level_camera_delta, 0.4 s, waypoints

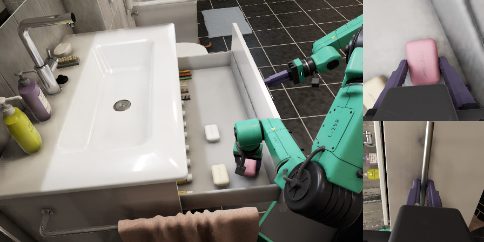R 250 630 798, -94 35 -6, 35 94 2, 10. L 156 764 534, 12 97 21, 95 -5 -32, 53. Camera 785, -7 70 71, 100 9 0

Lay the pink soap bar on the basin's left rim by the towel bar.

R499499501500501500490 L501500502500500501490
